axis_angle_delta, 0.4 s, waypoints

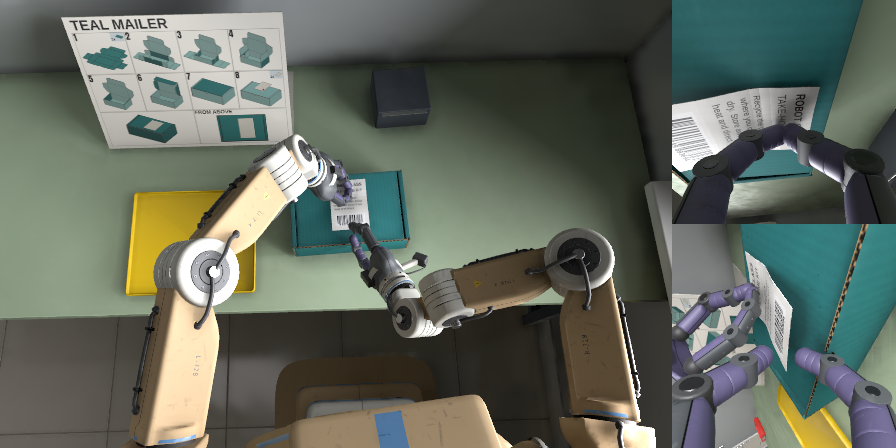R 448 11 922, 77 41 -49, -53 -2 -85, 15, tips 0 -16 146, 0 16 147. L 552 20 907, 11 -44 -89, 99 8 8, 0, tips 0 5 144, 0 -4 145. Base. Camera 158 55 1930, 30 -1 -96, -4 -100 0

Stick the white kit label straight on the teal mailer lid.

right position: -0.3 -6.1 2.3; rotation: -0.03 1.00 0.01 11.1; gripper: 2.1; thumb: 0.0 -0.2 0.0; index: 0.0 0.3 0.0
left position: -0.2 0.1 -1.1; rotation: 0.16 0.72 0.68 0.5; thumb: 0.0 -2.6 -1.6; index: 0.0 3.9 -2.9
base: 0.0 0.0 0.0
